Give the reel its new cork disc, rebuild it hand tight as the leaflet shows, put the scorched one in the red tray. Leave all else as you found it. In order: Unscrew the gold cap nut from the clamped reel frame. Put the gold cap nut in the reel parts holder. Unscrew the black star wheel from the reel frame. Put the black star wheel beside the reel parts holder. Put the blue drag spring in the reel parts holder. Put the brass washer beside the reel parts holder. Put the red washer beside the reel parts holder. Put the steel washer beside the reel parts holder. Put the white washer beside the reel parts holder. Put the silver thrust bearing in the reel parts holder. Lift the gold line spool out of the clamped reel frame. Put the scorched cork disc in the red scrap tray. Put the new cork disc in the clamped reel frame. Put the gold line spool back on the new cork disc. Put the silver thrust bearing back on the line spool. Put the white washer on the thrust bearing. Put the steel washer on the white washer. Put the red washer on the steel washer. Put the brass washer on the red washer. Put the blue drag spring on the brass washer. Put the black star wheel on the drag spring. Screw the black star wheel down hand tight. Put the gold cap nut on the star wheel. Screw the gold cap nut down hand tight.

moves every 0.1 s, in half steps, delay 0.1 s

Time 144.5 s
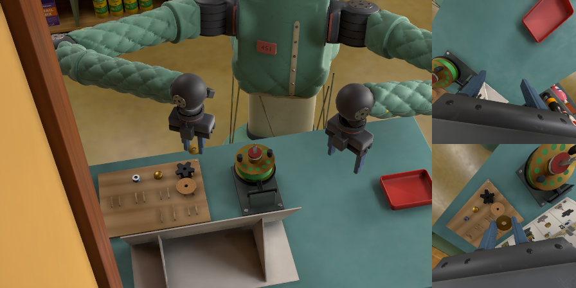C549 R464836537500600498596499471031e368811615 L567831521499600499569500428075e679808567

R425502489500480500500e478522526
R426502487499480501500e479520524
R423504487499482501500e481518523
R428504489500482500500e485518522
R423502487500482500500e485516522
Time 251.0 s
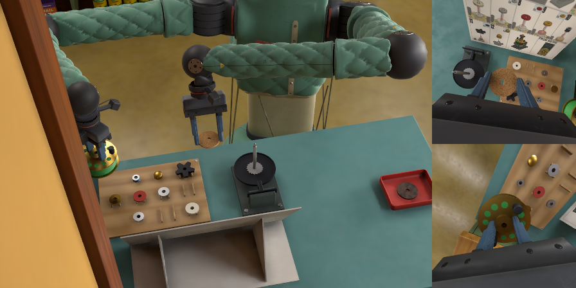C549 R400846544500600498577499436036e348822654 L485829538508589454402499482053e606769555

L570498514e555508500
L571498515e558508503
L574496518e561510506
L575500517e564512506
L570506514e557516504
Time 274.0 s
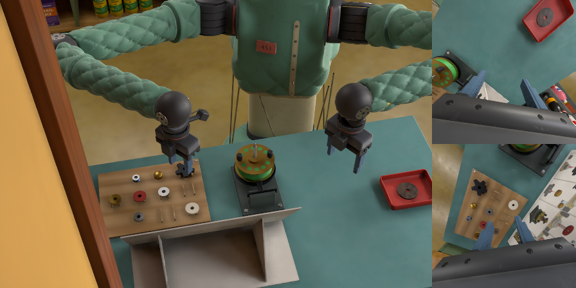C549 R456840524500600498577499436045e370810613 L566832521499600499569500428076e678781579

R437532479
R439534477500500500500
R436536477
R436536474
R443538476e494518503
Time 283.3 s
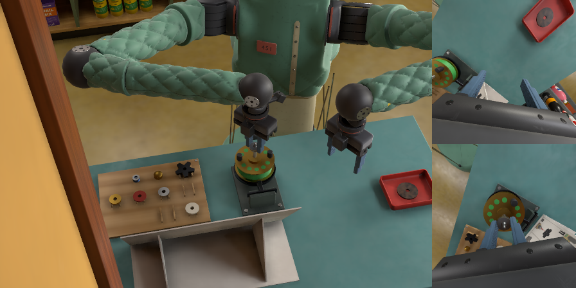C549 R509845546499600498577499437027e393803591 L567832521499600499569500428076e678781579

R497510503e501506496
R497510503
R499510501
R499512501
R499512501
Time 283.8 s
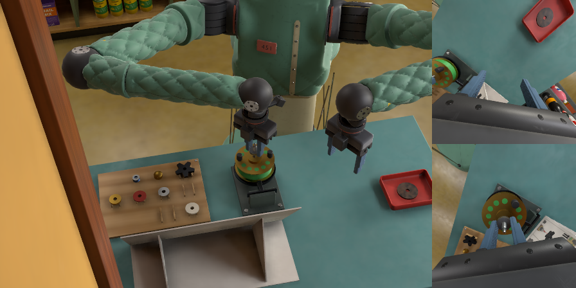C549 R509849546499600498577499437027e393804590 L567832521499600499569500428076e678781579

R499512501
R499510504
R499508504
R497504503
R497502503
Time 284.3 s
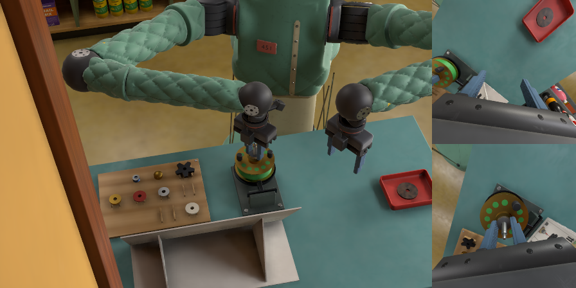C549 R509852546499600498577499437027e392806590 L567832521499600499569500428076e678781579

hold
R499500504
R499500504
R497502503
hold
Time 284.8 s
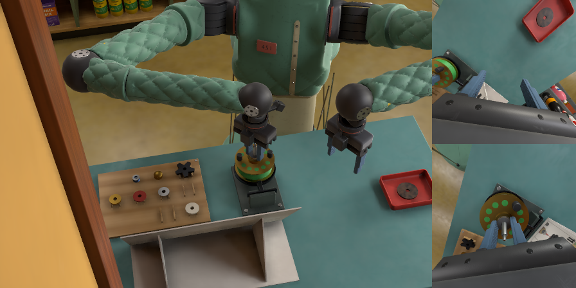C549 R509853546500600498577499437027e392807590 L567832521499600499569500428076e678781579

hold
hold
R499498501500500500514
hold
hold
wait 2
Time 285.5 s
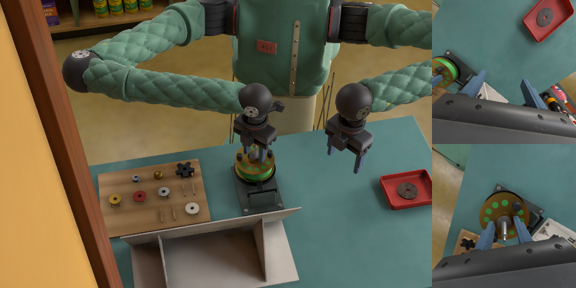C549 R509853546500600498577499437041e392807590 L566832521499600499569500428076e678781579

hold
R499492504
R499484504
R497474503
R497464503
R500452503
R500444503e510476501
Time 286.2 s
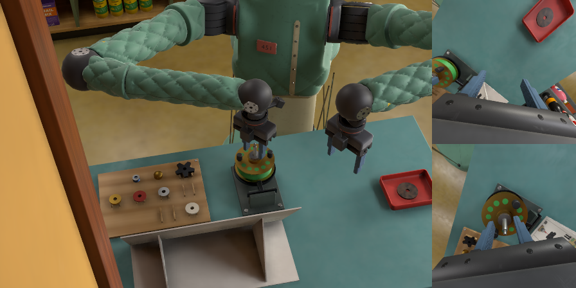C549 R509847546500600498577499437041e393803591 L566832521499600499569500428076e678781579

R499442501500498500500
R493440496500494500505
R471458484500484500500
R448478470500474500504
R438492463500468500500
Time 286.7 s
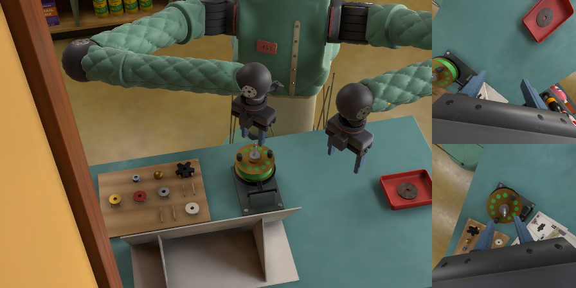C549 R505834544500600498583499444046e391800593 L567831521499600499569500428076e678781579

R434498462500464500500e475526515
R437506462500464500500
R438510460499466501500
R440520464499468501505
R440530467500468500500
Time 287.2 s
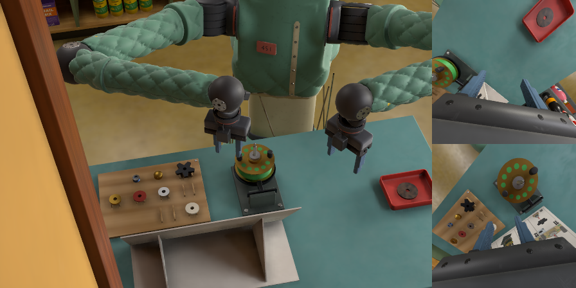C549 R488836532500600498597499474045e384807598 L566831521499600499569500428076e678782579

R441540469500468500500
R446544470499470499500e480536509
R450548469497472500497
R453548468499474501500
R456552474500478500500
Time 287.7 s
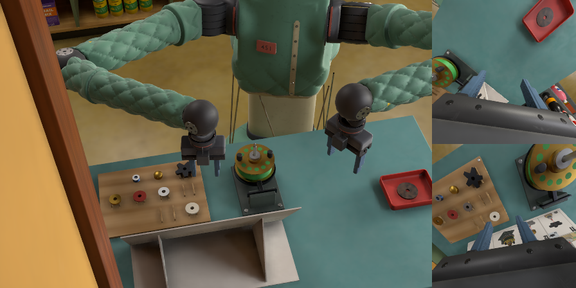C549 R473848522501600498600499503047e377817602 L566831521499600499569500428076e678781579

R463554478500480500500
R474556486499486501500
R484558493499492501500
R491558497e500526497
R499554501
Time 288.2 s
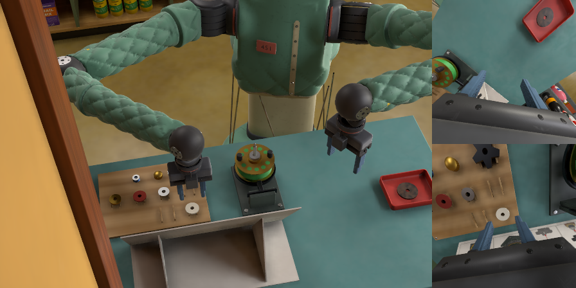C549 R465865517501600498599499516047e375825604 L566831521499600499569500428076e678781579

R500544503
R501536501
R499524501
R499512501
hold
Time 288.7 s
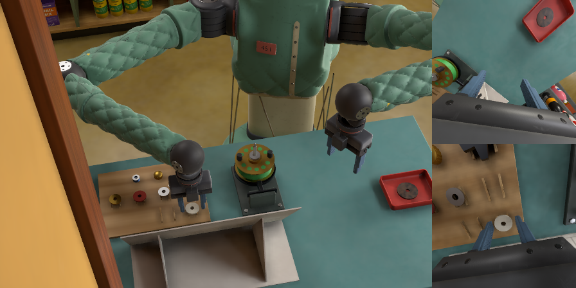C549 R464875517501600498599499516047e374829604 L566831521499600499569500428076e678782579

R501498501
hold
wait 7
R500496503500498500495
hold
hold
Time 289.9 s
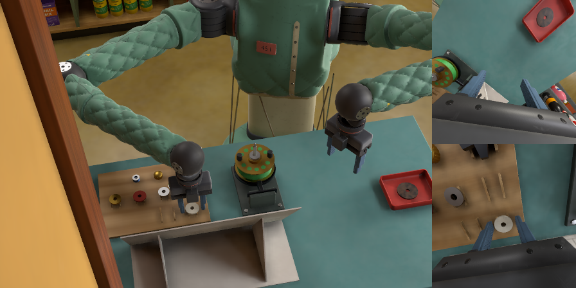C549 R465876517501600498599499517042e374829604 L566831521499600499569500428076e678782579

R500498500500500500495
hold
R500498503500500500495
R500496503
R500496503500500500495
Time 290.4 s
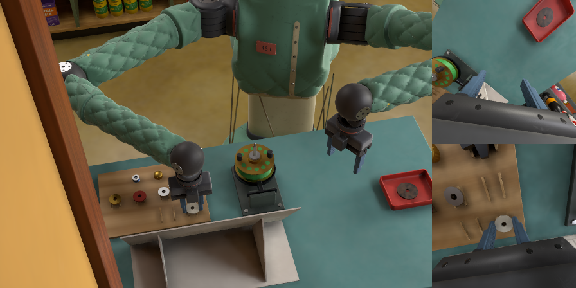C549 R465876517501600498599499517034e374829604 L566831521499600499569500428076e678782579

hold
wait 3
R500492500
R500484500
R501468501
R500456503
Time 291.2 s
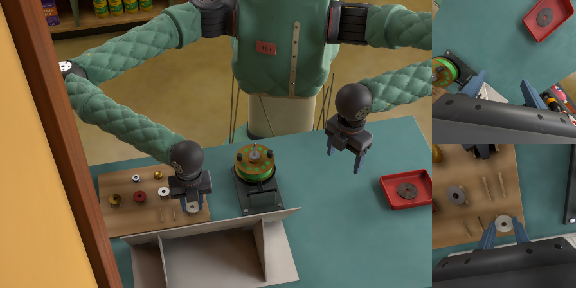C549 R465872517501600498599499517034e374828604 L566832521499600499569500428076e678782579

R500446503500502500500
R503440503
R510438507500504500500e513474490
R517436514500508500500e514470488
R527434521500514500500
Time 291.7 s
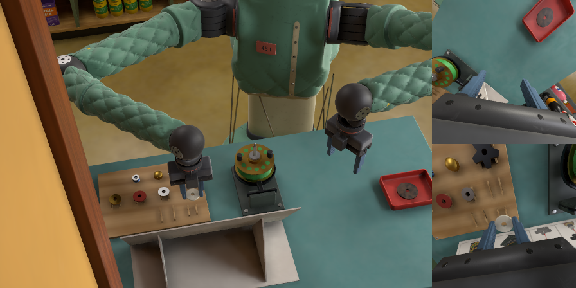C549 R467857518501600498599499513034e376820603 L566832521499600499569500428076e678782579

R536438529500520500500
R543444533500524500500
R547444534500526500500
R549446533500528500500
R553448534501528499500e528468480
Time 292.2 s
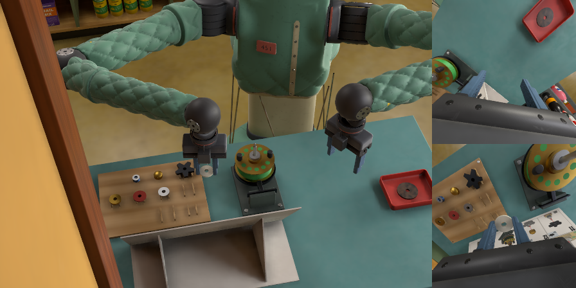C549 R479841527500600498599500490034e380812600 L566832521499600499569500428076e678781579

R553454534501528499500e529468481
R553458534500532500500e529470481
R557464538500534500500
R562472543500534500500
R562484543500534500500
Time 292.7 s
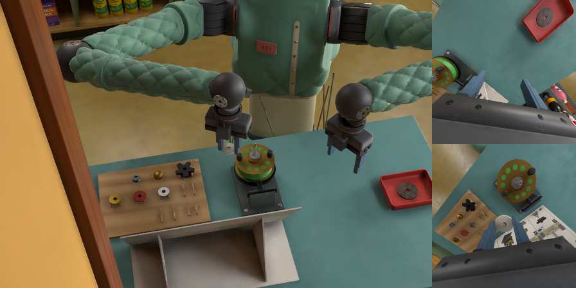C549 R495831537499600498592500460034e388802596 L566831521499600499569500428076e678781579

R562494540500534500500
R557506541500532497500
R552516539500530497500e525490483
R530528526500518500500e515502487
R510534513500506500500e504518487
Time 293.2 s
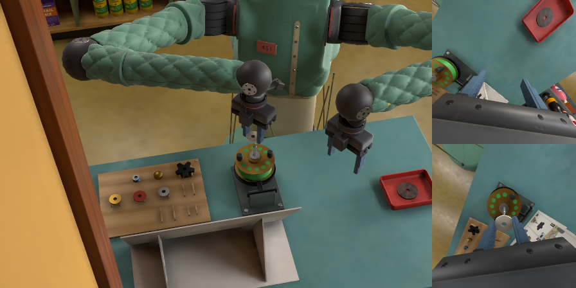C549 R509835546499600498578500437034e394797592 L567831521499600499569500428076e678782579

R499528504
R497514500
R499506501
hold
hold
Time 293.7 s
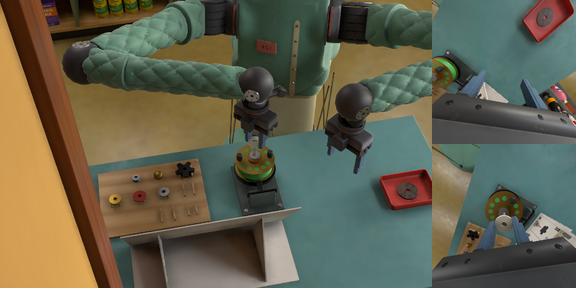C549 R509839546499600498578499437034e394800591 L567832521499600499569500428076e678781579

R497498503
hold
hold
hold
hold
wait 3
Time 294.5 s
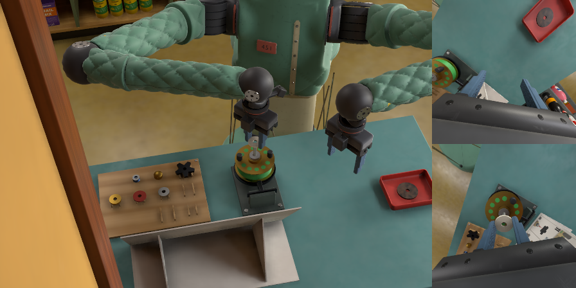C549 R509839546499600498578499437034e394800591 L566832521499600499569500428076e678781579

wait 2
R499498501
R499500501
R499504501
R499506501
R496510502
R496512502
R499512501
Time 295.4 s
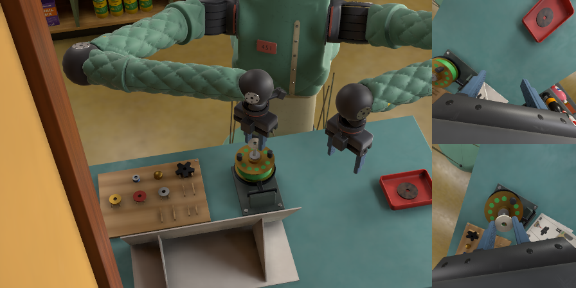C549 R509842546499600498578499437034e393801591 L567832521499600499569500428076e678781579

R500510503
R502512504
R500514503
R497514503
R497512503
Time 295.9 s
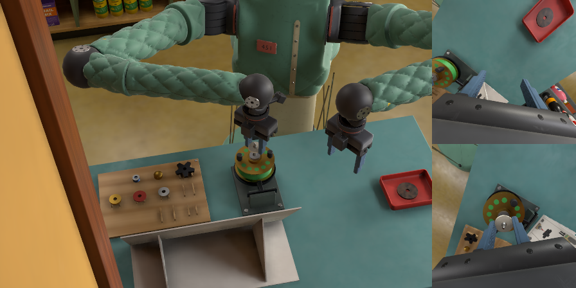C549 R509846546499600498578499437034e393803590 L566832521499600499569500428076e678781579

R499510504
R500510503
R499510501
R497512503
R497510503
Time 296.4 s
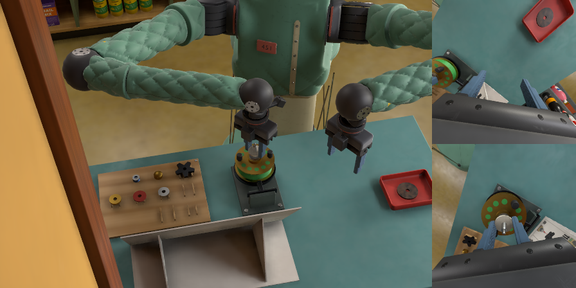C549 R509850546499600498578499437034e393806590 L567832521499600499569500428076e678781579

R499508501
hold
R500500503
R500500503
R497502503
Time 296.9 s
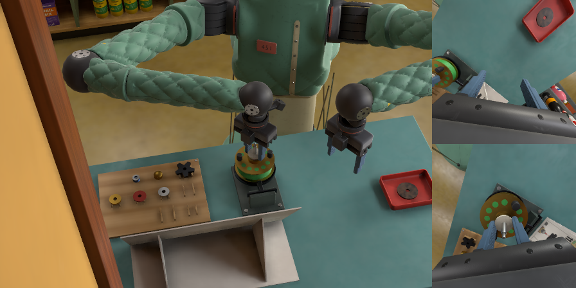C549 R509852546499600498578499437034e393806590 L567832521499600499569500428076e678781579

hold
R497500503
hold
hold
R499498501
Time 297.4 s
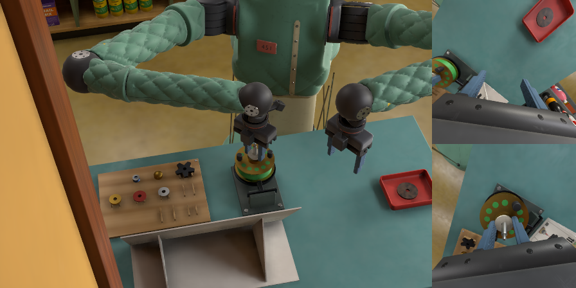C549 R509852546499600498578499437034e392807590 L567832521499600499569500428076e678781579

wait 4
R497498503
hold
hold
R497498503500502500514
R497498503500502500512
hold
hold
hold
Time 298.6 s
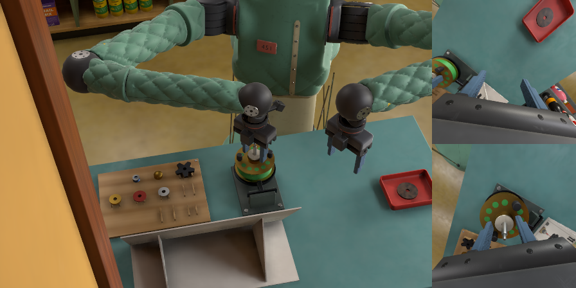C549 R509853546499600498577499436046e392807590 L566832521499600499569500428076e678781579

hold
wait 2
R497492503
R497486503e503496500
R499474504e504490501
R500462503e506488500
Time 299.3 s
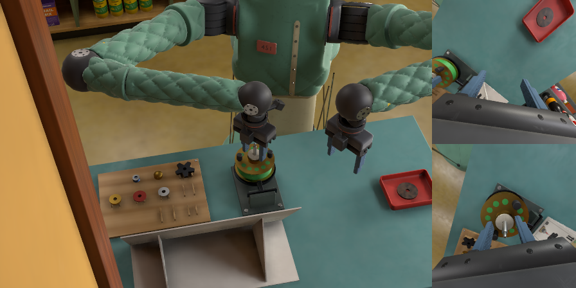C549 R509850546499600498577499436046e392805591 L566832521499600499569500428076e678781579

R501450501e507484498
R500444500e510480498
R494440500500498500500
R486442497500494500503
R462460494500484500500
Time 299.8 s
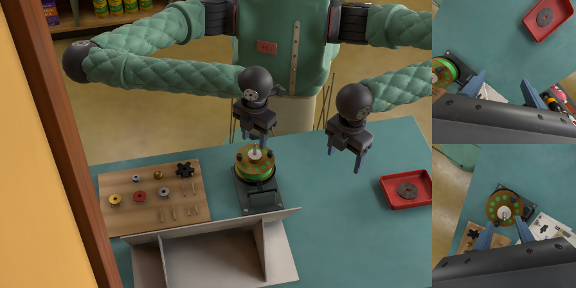C549 R507834545499600498579499439047e393799592 L567832521499600499569500428076e678781579

R436478489500476500497
R422490486500472500500e457526531
R421496488500470500500e458524532
R423500487500470500500
R423504487500472500500
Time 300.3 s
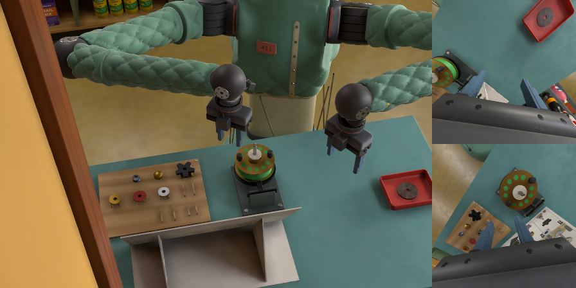C549 R488833542500600498592499461043e381804602 L566831521499600499569500428076e678781579

R423512487499472501500
R423520485499472501500
R429528485500474500503e468532528
R429532485500474500500
R432536487500474500500
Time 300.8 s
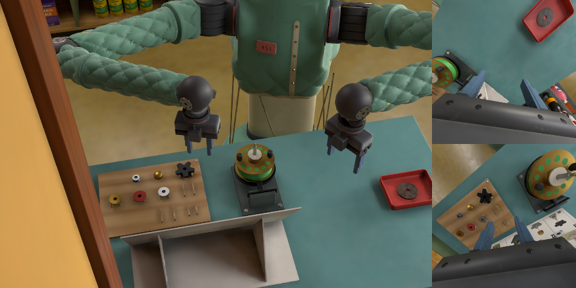C549 R467840537501600498599499486046e371812611 L566831521499600499569500428076e678781579

R435542490500476500495
R436542491499476501500
R436544491499476501500
R443546490500478500500e482528522
R452550490500480500500
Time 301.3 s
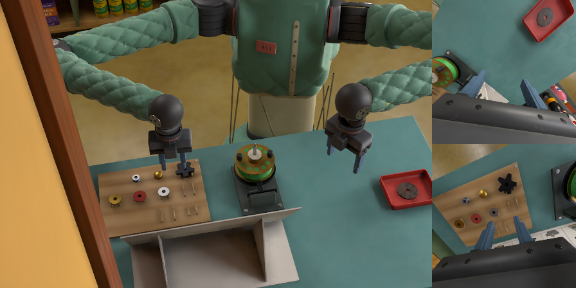C549 R449854533502600498599499511041e363821621 L566831521499600499569500428076e678781579

R466554492499486501500
R480558498499492501500
R492556500
R496550502
R499544501500500500500
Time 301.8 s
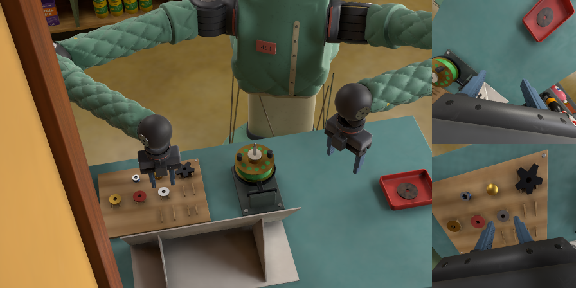C549 R444868532501600498599499517041e360829624 L566831521499600499569500428076e678781579

R501536501e503512494
R501522501
R501508501
R503502503
hold
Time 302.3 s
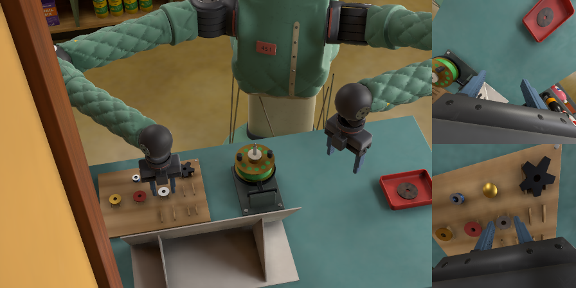C549 R444875532501600498599499517041e360830625 L566831521499600499569500428076e678782579

R501498501
R500498500
hold
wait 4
R504496501
hold
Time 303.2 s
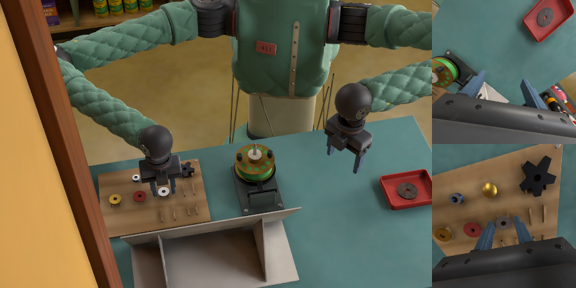C549 R444875532501600498599499517041e360830624 L566831521499600499569500428076e678782579

hold
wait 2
R500498503500500500495
hold
hold
R501496501500500500495
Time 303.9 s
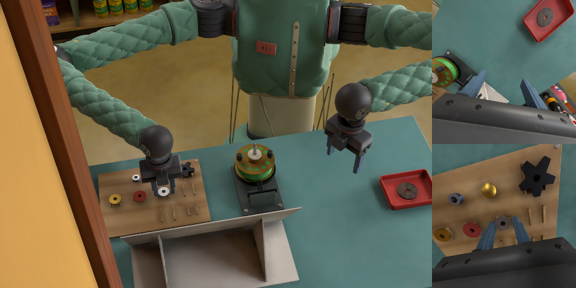C549 R444875532501600498599499517031e360830624 L566831521499600499569500428076e678782579

hold
R501496501500500500495
hold
R501498501500500500495
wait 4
R501492501
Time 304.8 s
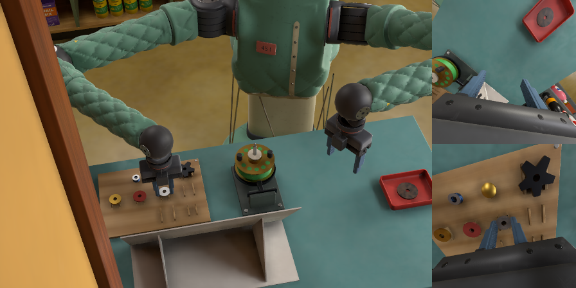C549 R444875532501600499599499517029e360830624 L566831521499600499569500428076e678782579

R501484501
R502470504
R502458504
R501446501
R501440501
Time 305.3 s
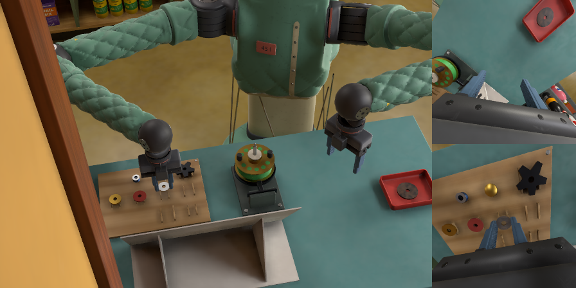C549 R444867532501600498599499517029e360828624 L566831521499600499569500428076e678782579

R510438504500504500500
R524436507500508500500
R541440509499514501500e521470470
R555442512499520501500e526466464
R560444516500522500500
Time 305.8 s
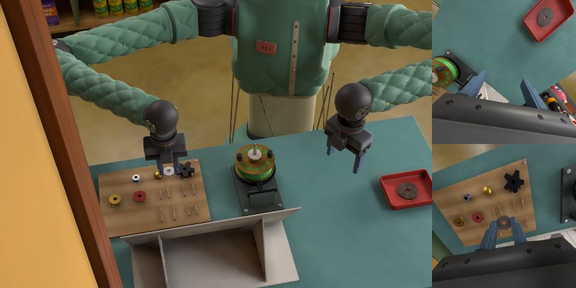C549 R454849534501600498600500504029e364819619 L566832521499600499569500428076e678781579

R561448517501524499500
R564448514500524500500
R567452514500524500500
R570456517500524500500e539468460
R571458518500524500500e540466461
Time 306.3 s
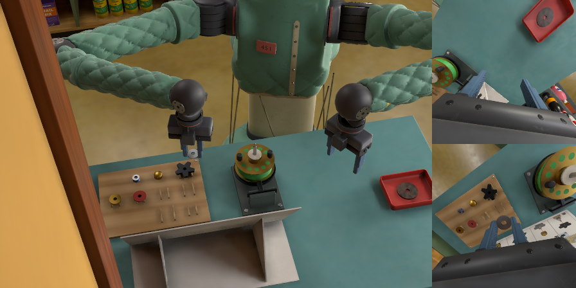C549 R470837537500600498599499483029e372811610 L566832521499600499569500428076e678782579

R572462517500526500500e542470460
R572470517500528500500e543474458
R572480517501530499500e542478460
R575486520500530497500e544480459
R575494520499528499500e546482461
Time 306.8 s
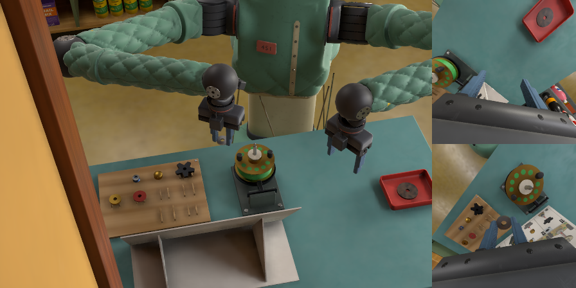C549 R493831543500600498589499454029e384802600 L566832521499600499569500428076e678781579

R575498520500528500500
R571504518500528500500
R564514517499526499500
R540526510499516499500
R514532505
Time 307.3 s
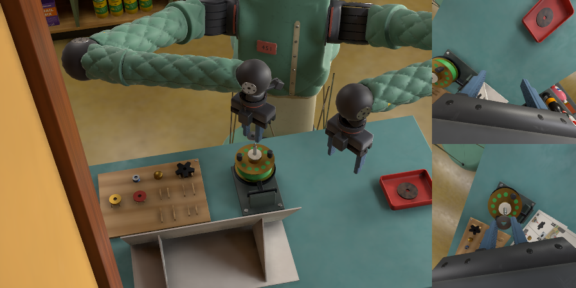C549 R509835546499600498577499437029e394798592 L567832521499600499569500428076e678781579

R500526503501502499500e501516493
R496512502
R497504503
hold
hold
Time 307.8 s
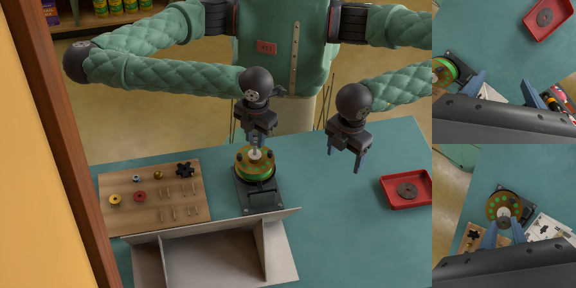C549 R509839546499600498577499436029e394799591 L567831521499600499569500428076e678781579

hold
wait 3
R497496503
R496496504
hold
hold
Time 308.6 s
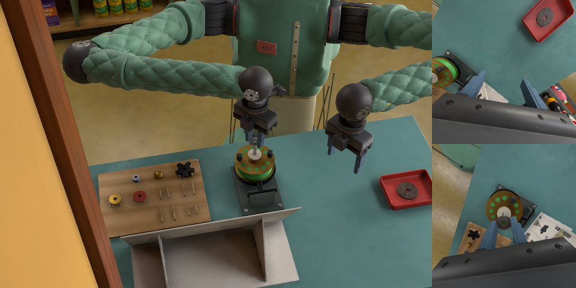C549 R509839546499600498577499436029e394800592 L566832521499600499569500428076e678781579

R499498501
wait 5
R499498501
R499500501
R499504501
R499506501
R497510503
R497510503
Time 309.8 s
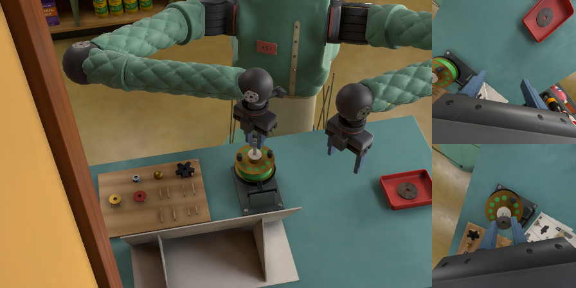C549 R509840546499600498577499436029e393801591 L567832521499600499569500428076e678781579

R499512501
R500512503
R500514503
R499512501
R497510503
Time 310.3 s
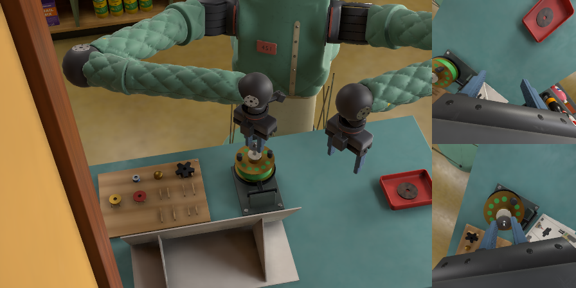C549 R509845546499600498577499436029e393803591 L567832521499600499569500428076e678781579

R499512504
R500514503
R499512501
R499510501
R497508503
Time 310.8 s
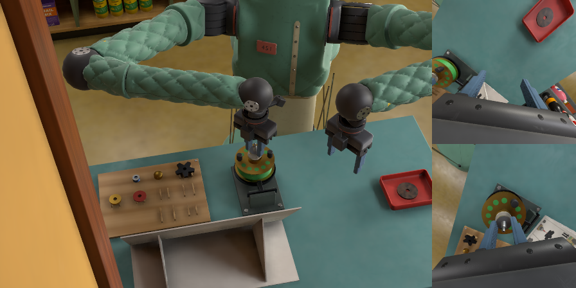C549 R509848546499600498577500436029e393805590 L567832521499600499569500428076e678781579

R497504503
R497502503
R497502503
R499502501
hold
